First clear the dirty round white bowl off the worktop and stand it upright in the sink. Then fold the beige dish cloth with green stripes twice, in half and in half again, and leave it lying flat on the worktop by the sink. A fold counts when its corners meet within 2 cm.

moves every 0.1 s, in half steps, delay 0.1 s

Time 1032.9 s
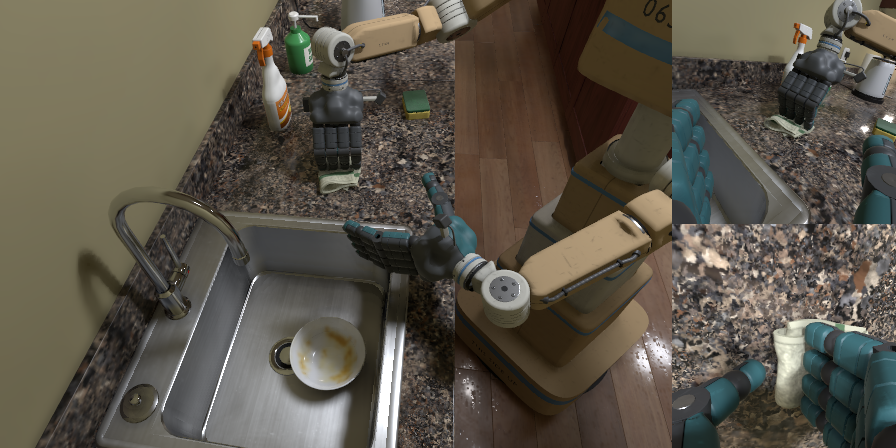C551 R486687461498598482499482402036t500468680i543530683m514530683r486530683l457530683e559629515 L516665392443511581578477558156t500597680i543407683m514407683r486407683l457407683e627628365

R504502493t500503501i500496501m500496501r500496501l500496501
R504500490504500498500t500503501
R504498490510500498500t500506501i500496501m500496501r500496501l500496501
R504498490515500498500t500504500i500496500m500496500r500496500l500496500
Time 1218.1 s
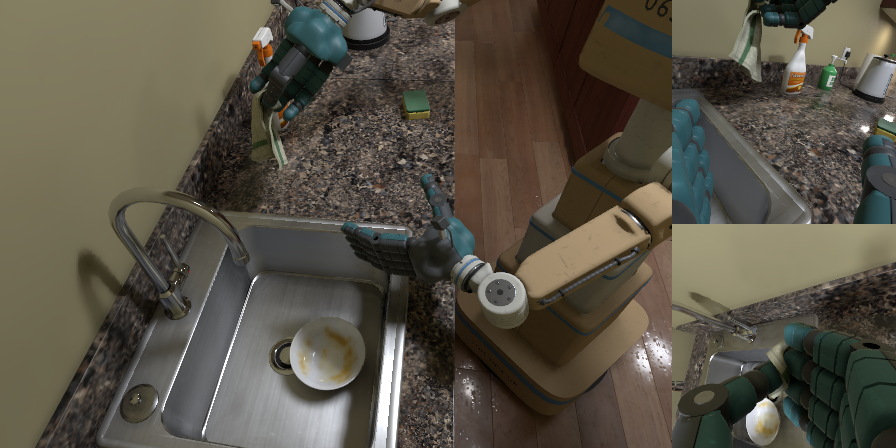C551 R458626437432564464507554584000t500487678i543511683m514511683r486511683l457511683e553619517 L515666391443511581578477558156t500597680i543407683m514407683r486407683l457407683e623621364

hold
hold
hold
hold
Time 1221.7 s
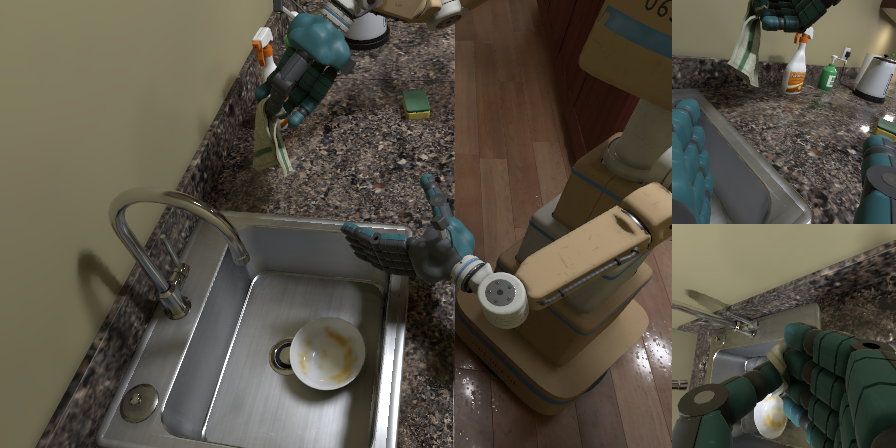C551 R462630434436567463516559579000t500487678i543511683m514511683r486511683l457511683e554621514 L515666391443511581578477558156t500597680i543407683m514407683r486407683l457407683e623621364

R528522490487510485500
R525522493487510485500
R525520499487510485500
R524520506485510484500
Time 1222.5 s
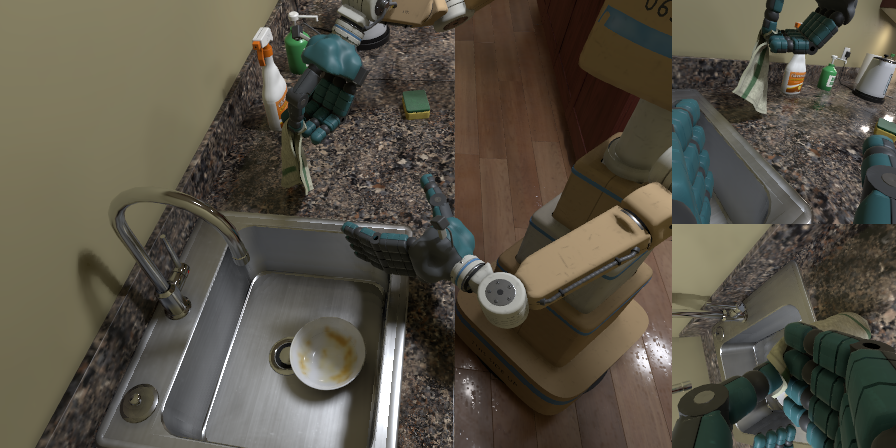C551 R471641435446572457541567562000t500488678i543511683m514511683r486511683l457511683e559624520 L515666391443511581578477558156t500597680i543407683m514407683r486407683l457407683e623621364

R527514527494504489500
R527514533495504487500
R528512534494502489500
R530514536494502489500
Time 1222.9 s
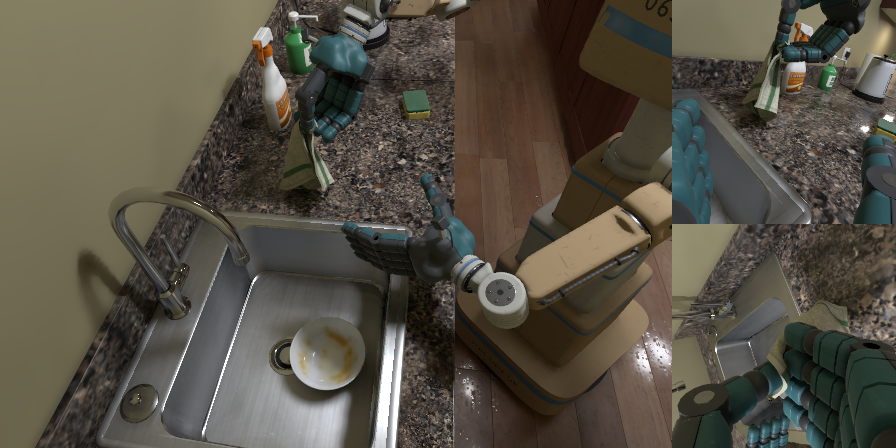C551 R476644440451575455547566558000t500488678i543511683m514511683r486511683l457511683e561622527 L515666391443511581578477558156t500597680i543407683m514407683r486407683l457407683e623621364

R530516538494504489500
R527516539494504489500
R524516536495502490500
R523518534498500490500
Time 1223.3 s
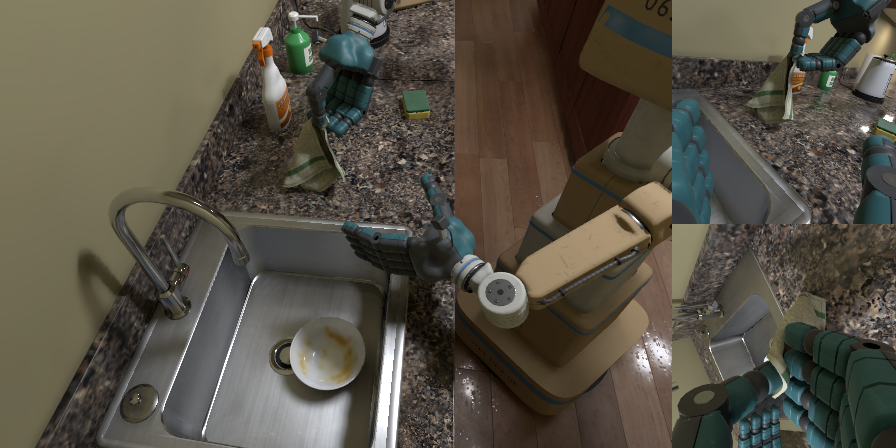C551 R481648448455576453554565554000t500488678i543511683m514511683r486511683l457511683e565616539 L515666391443511581578477558156t500597680i543407683m514407683r486407683l457407683e623621364

R523520532500500492500
R522520529500500492500
R524522530501500493500
R524524530501500493500
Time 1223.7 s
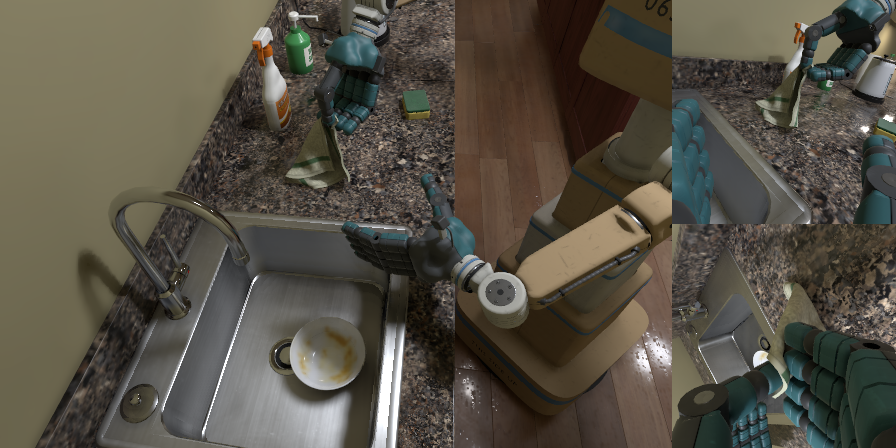C551 R486654455460579453558562553000t500488677i543511683m514511683r486511683l457511683e568612546 L515666391443511581578477558156t500597680i543407683m514407683r486407683l457407683e623621364

R524524527501500493500
R521524525501500493500
R519524526501500493500
R522522526501500493500
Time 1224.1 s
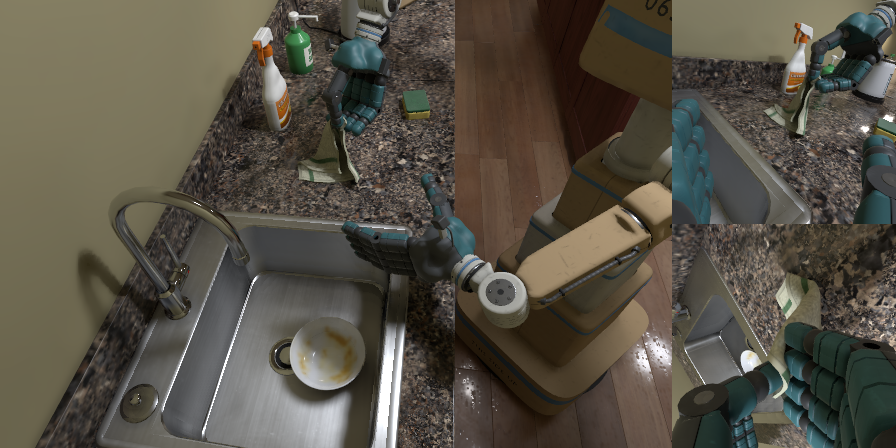C551 R491661462465581453562558554000t500488677i543511683m514511683r486511683l457511683e573609552 L515666391443511581578477558156t500597680i543407683m514407683r486407683l457407683e623621364

R524524527501500493500
R524524527503500494500
R524526527504500496500
R522528526504500496500
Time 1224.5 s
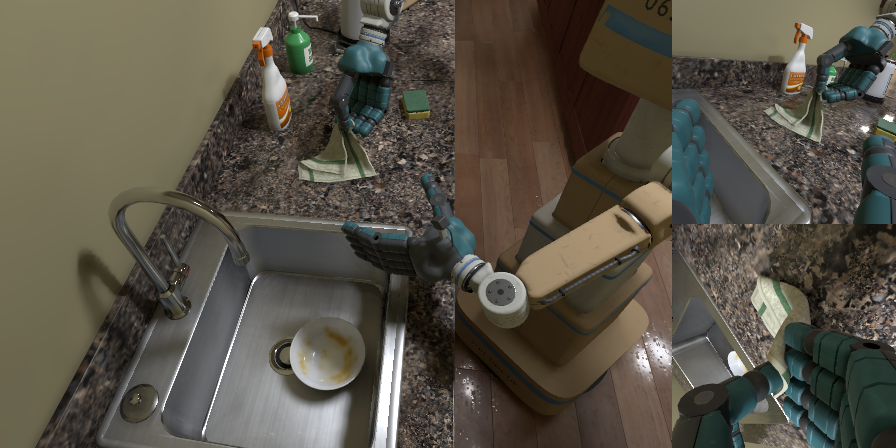C551 R495667468469583455564554555000t500488677i543511683m514511683r486511683l457511683e576607555 L515666391443511581578477558156t500597680i543407683m514407683r486407683l457407683e623621364

R521528525504500496500
R521530525504500496500
R518530525504500496500
R517532526504500496500
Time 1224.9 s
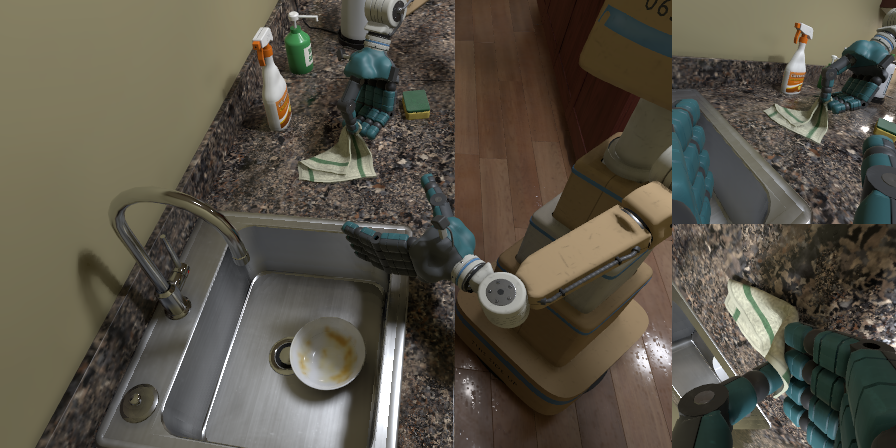C551 R499674472471585456566551556000t500488677i543511683m514511683r486511683l457511683e579608556 L515666391443511581578477558156t500597680i543407683m514407683r486407683l457407683e623621364

R518532525504500496500
R521532522504500496500
R519530518
R513524512504500498500
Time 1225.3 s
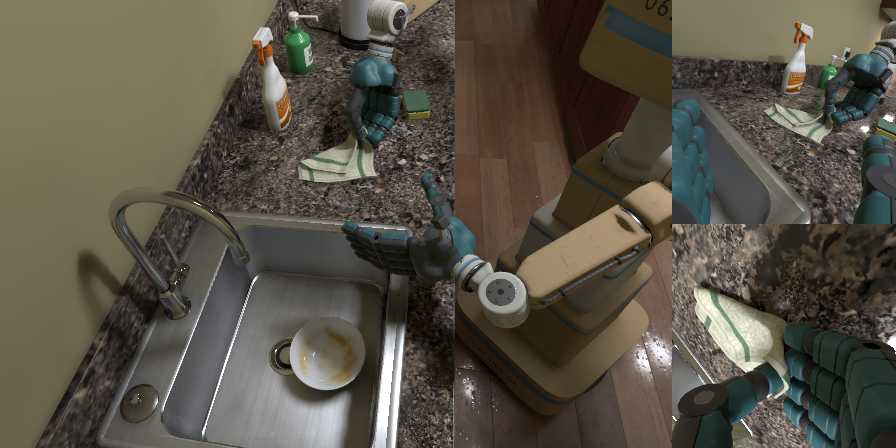C551 R502682477474587459567547557000t500488677i543511683m514511683r486511683l457511683e583611557 L515666391443511581578477558156t500597680i543407683m514407683r486407683l457407683e623621364

R509516508
R507510507
hold
R504498501
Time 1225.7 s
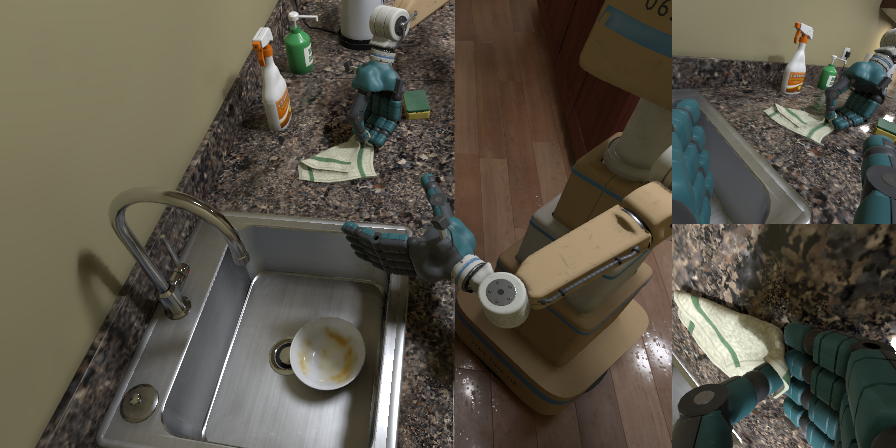C551 R503686479475588460567546558000t500488677i543511683m514511683r486511683l457511683e585614556 L515666391443511581578477558156t500597680i543407683m514407683r486407683l457407683e623621364

hold
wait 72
R501488496500502500500
R500480492
R498470487499504501500
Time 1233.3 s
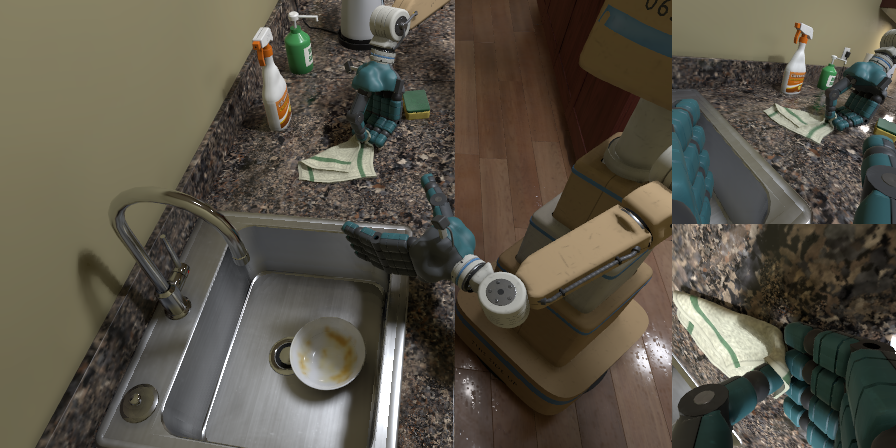C551 R503685479475588460568546557000t500488677i543511683m514511683r486511683l457511683e584613556 L515666391443511581578477558156t500597680i543407683m514407683r486407683l457407683e623621364

R495464482496506502500
R493458475496508502500
R492456471496510502500
R489454471497510503500
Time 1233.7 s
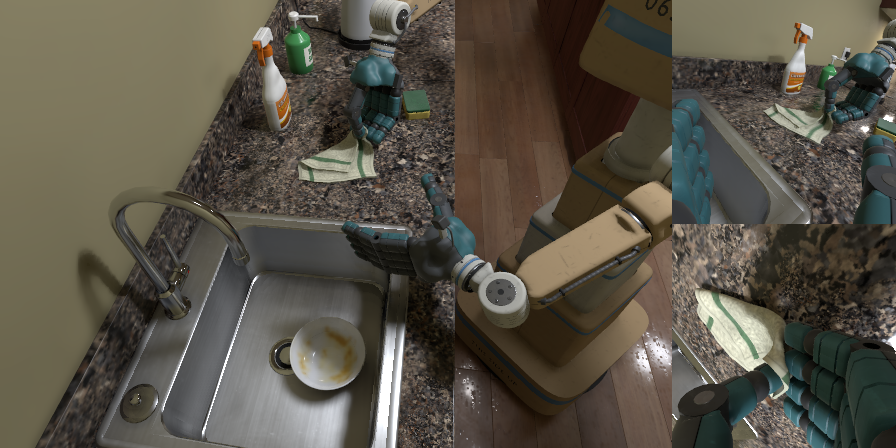C551 R502679475472587459570547554000t500488677i543511683m514511683r486511683l457511683e582611557 L515666391443511581578477558156t500597680i543407683m514407683r486407683l457407683e623621364

R488452472494508503500
R486452471494510503500
R487454469494510503500
R487454469493510505500
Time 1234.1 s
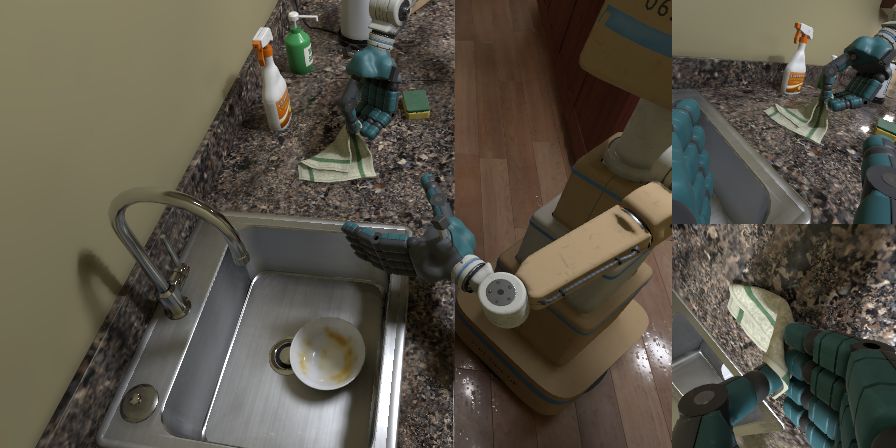C551 R498669469468585459573550547000t500488677i543511683m514511683r486511683l457511683e578609555 L515666391443511581578477558156t500597680i543407683m514407683r486407683l457407683e623621364

R487454469493512505500
R487456469495512506500
R487458469495510506500
R487458469493510505500
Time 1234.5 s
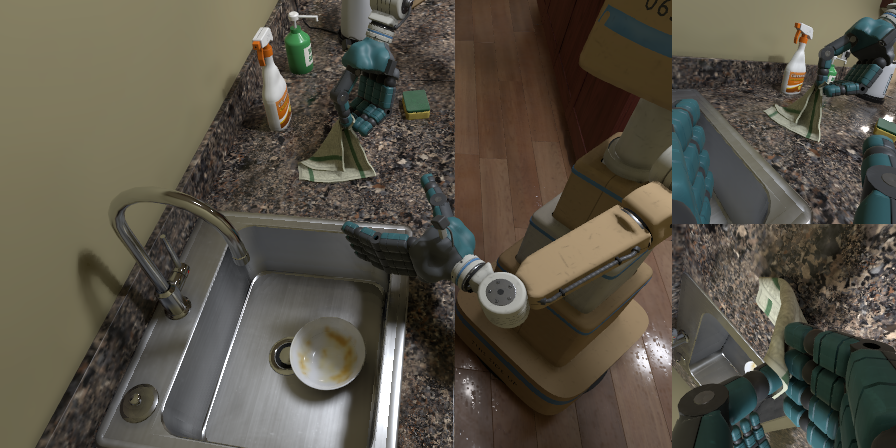C551 R495660462462582458575554538000t500488677i543511683m514511683r486511683l457511683e574609553 L515666391443511581578477558156t500597680i543407683m514407683r486407683l457407683e623621364

R486458468494512503500
R483460468494512503500
R482462467493510505500
R483464465493510505500
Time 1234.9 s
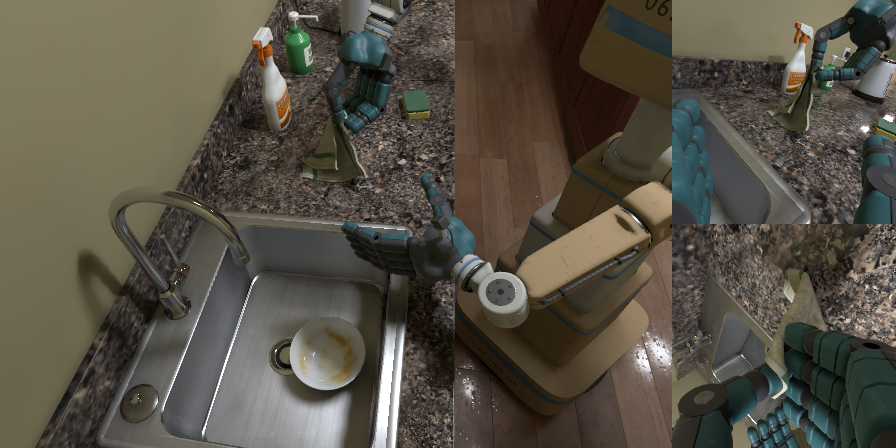C551 R490651454455579458576558529000t500488677i543511683m514511683r486511683l457511683e569613546 L515666391443511581578477558156t500597680i543407683m514407683r486407683l457407683e623621364

R484464461494510503500 L509492502
R483466460494510503500
R481468461494510503500
R480470463493508502500
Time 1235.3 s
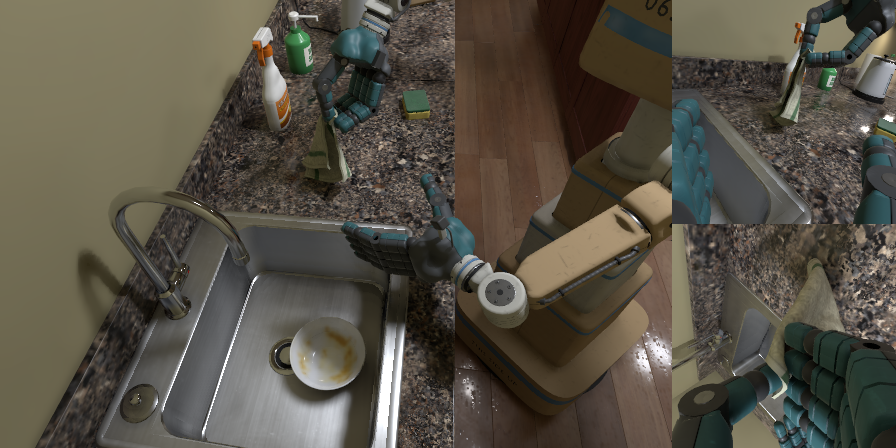C551 R486645447451577458577560522000t500488677i543511683m514511683r486511683l457511683e566617539 L515666391442511581578477558156t500597680i543407683m514407683r486407683l457407683e623620364

R480470460493508502500
R483474462494510503500
R485478467494508503500
R488484475496506502500
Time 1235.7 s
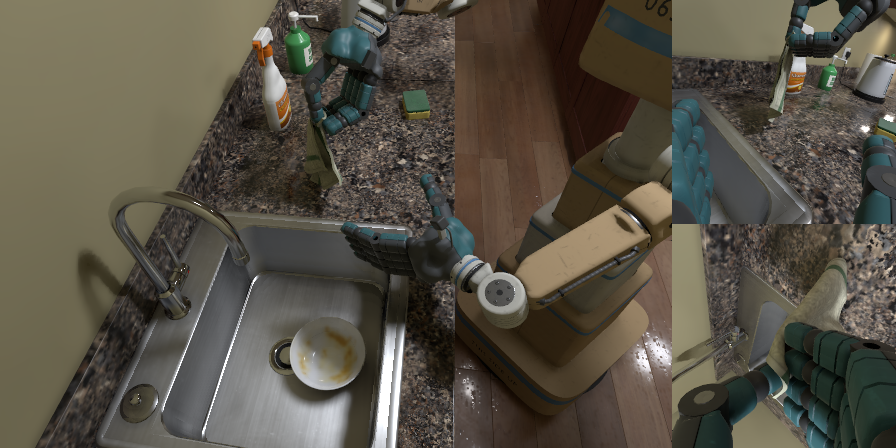C551 R481640439448574458577562514000t500488677i543511683m514511683r486511683l457511683e562622527 L515666391442511581578477558156t500597680i543407683m514407683r486407683l457407683e623620364

R494488483499504501500
R500490492499502501500
hold
hold
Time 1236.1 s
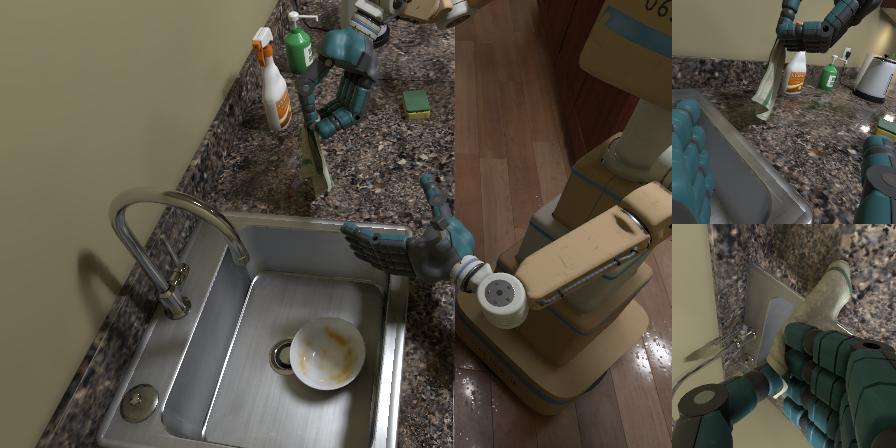C551 R478638434446573458577563510000t500488677i543511683m514511683r486511683l457511683e560624522 L514666391443511581578477558156t500597680i543407683m514407683r486407683l457407683e623620364

hold
hold
hold
hold
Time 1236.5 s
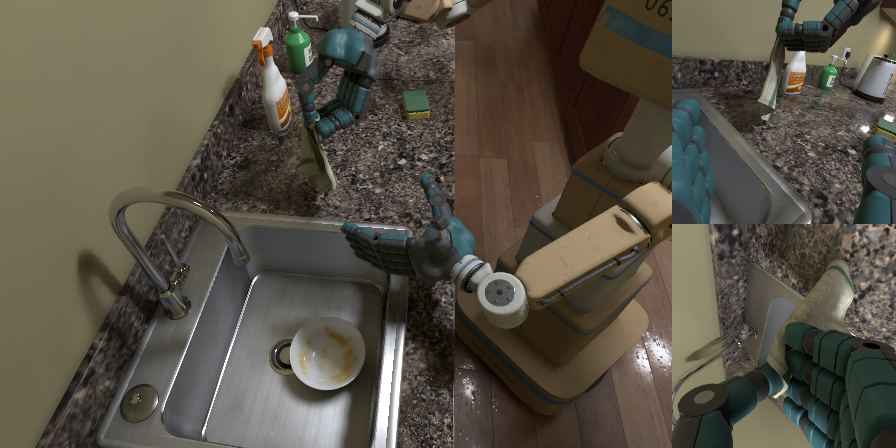C551 R478638435446573458577563510000t500488677i543511683m514511683r486511683l457511683e560624522 L515666391443511581578477558156t500597680i543407683m514407683r486407683l457407683e623620364

hold
hold
hold
hold
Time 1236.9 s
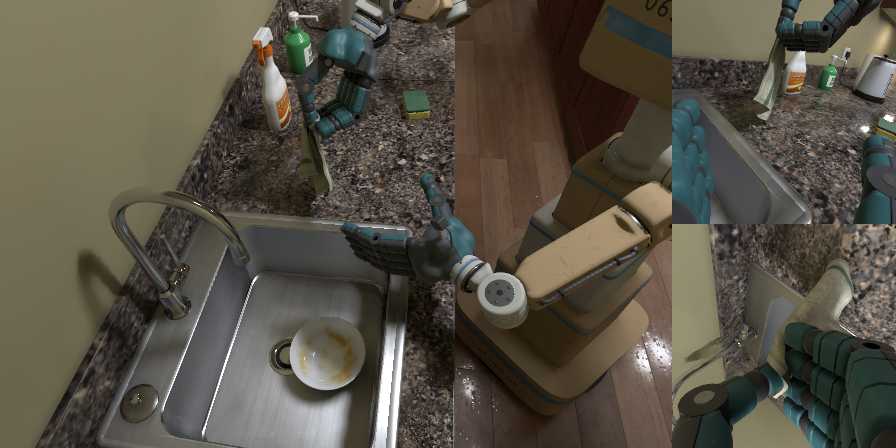C551 R478638435446573458577563510000t500488677i543511683m514511683r486511683l457511683e560624522 L515666391443511581578477558156t500597680i543407683m514407683r486407683l457407683e623620364

hold
hold
hold
hold
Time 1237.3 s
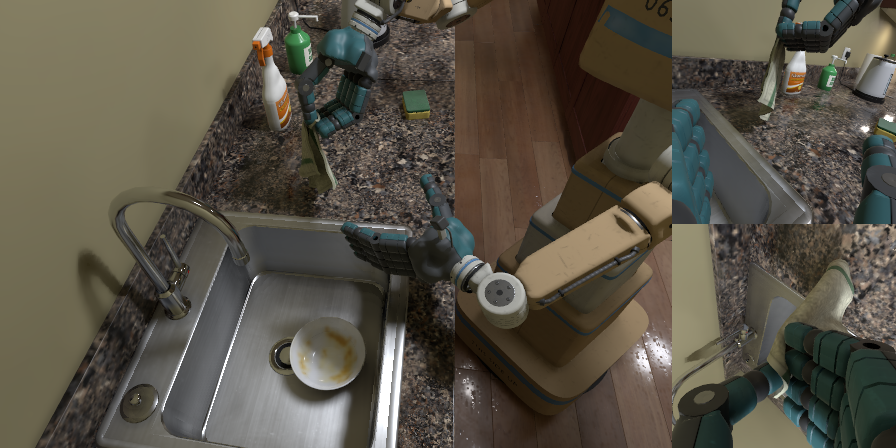C551 R478638435446573458577563510000t500488677i543511683m514511683r486511683l457511683e560624522 L515666391443511581578477558156t500597680i543407683m514407683r486407683l457407683e623620364

hold
hold
hold
hold
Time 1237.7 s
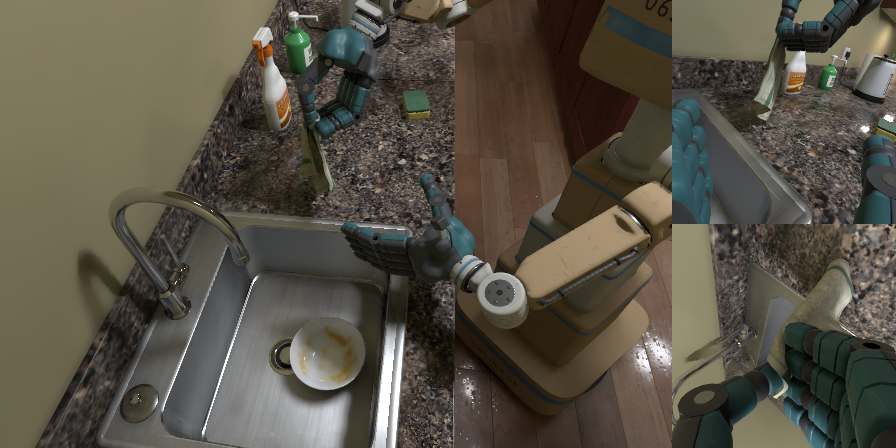C551 R478638435446573458577563510000t500488677i543511683m514511683r486511683l457511683e560624522 L515666391443511581578477558156t500597680i543407683m514407683r486407683l457407683e623620364

hold
hold
hold
hold
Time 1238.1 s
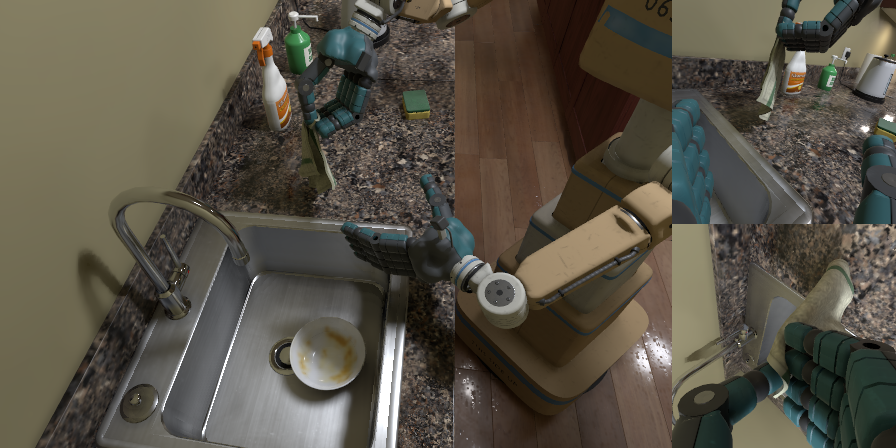C551 R478638435446573458577563510000t500488677i543511683m514511683r486511683l457511683e560624522 L515666391443511581578477558156t500597680i543407683m514407683r486407683l457407683e623620364

hold
hold
hold
hold
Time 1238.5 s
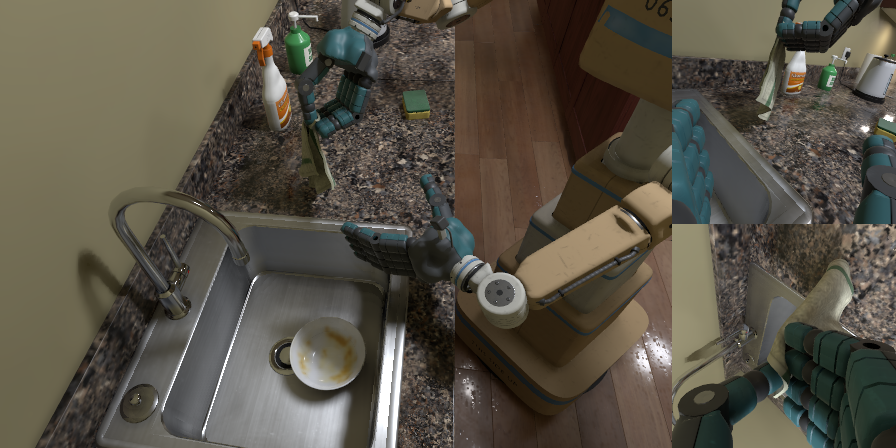C551 R478638435446573458577563510000t500488677i543511683m514511683r486511683l457511683e560624522 L515666391443511581578477558156t500597680i543407683m514407683r486407683l457407683e623620364

hold
hold
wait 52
R507500507
R512504514501498499500
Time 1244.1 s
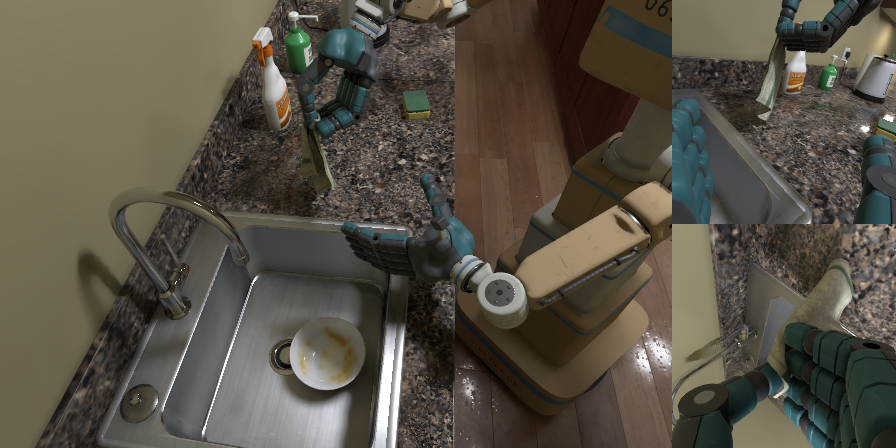C551 R478638435446573458577563510000t500488677i543511683m514511683r486511683l457511683e560624522 L515666391443511581578477558156t500597680i543407683m514407683r486407683l457407683e623620364

R518508519501494499500
R521512522501492499500
R524518527501492496500
R528520531501492496500
